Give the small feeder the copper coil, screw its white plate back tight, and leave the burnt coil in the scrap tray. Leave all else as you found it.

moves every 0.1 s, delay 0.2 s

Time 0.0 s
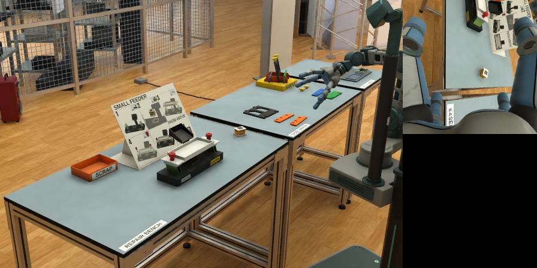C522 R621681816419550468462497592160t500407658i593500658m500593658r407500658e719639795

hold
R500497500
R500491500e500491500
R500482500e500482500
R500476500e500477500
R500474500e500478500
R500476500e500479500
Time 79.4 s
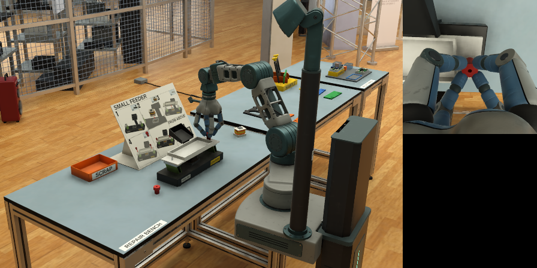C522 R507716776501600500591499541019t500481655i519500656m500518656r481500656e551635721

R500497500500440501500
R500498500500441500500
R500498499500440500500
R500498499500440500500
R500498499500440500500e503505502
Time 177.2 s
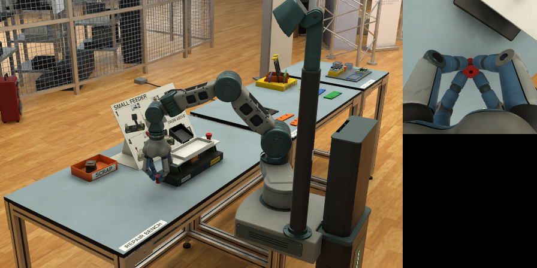C522 R458727703500600500565500424018t500483656i519500657m500521657r482500656e526635695

R516465529500495499500
R518472533500495499500
R519481534500495499500
R514496525500497500500
R508509514500498500500
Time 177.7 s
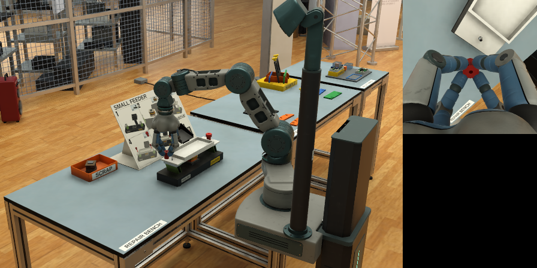C522 R466709718500600500571500430018t500483656i519500657m500521657r482500656e536631700

R503510505
hold
hold
Rm500447446
hold
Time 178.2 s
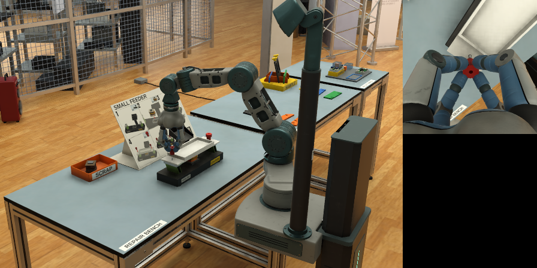C522 R470711724500600499573500432018t500483656i519500657m500521657r482500656e537631701

hold
R500501500
Re500504501
hold
hold
hold
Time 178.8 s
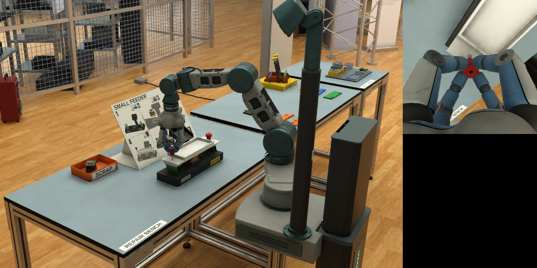C522 R470711724500600500573500432018t500483656i519500657m500520657r482500656e537632702

hold
R500500500
R500502500500497500500
R500505499500490500500
R500508499500487500500
R501509500500490500500
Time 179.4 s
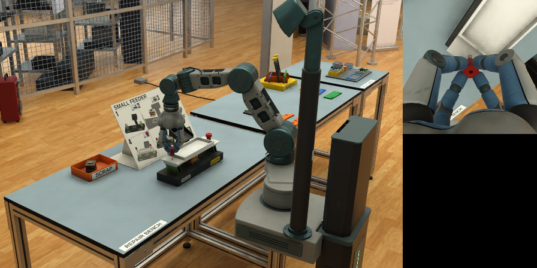C522 R469712724500600500577500437018t500483656i519500657m500520657r482500656e537632702

R500509500500495500500t500536472i448501448m500447445r551501450
R500509500
R500507499
hold
hold
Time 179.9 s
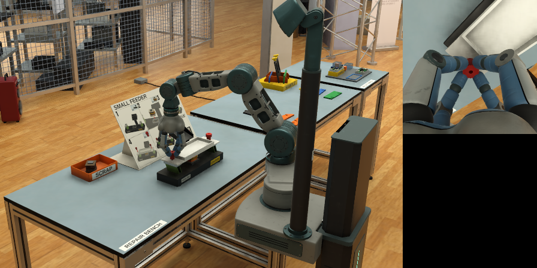C522 R469716724500600500583500444018t500483656i519500657m500520657r482500656e536633702

hold
R501501499500501500500
R501501499500504500500
R501501499500510500500
R501501499500528500500
R501501499500548500500
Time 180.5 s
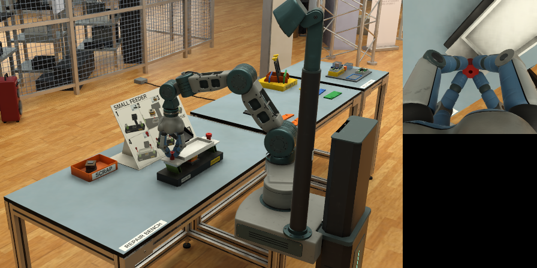C522 R469717724500600500579500439018t500483656i519500656m500520657r482500656e536633702

R501501498500558500500
R501501498500561500500e501499499
R501501498500561500500
R501501498500560500500
R500501498500560499500i449501449r551501450
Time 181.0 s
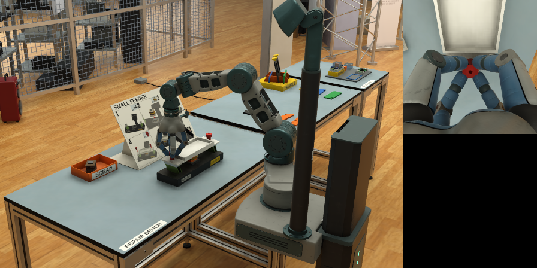C522 R469717724499600500493500400018t500483656i519500656m500520657r482500656e536632702

R500501498500561500500e499502500
R500501498500561500500i448501449r551501451
R500500498500560500500i448501449r551501451
R499501498499560500500t500537473i449501449r551501450
R499500498500560500500
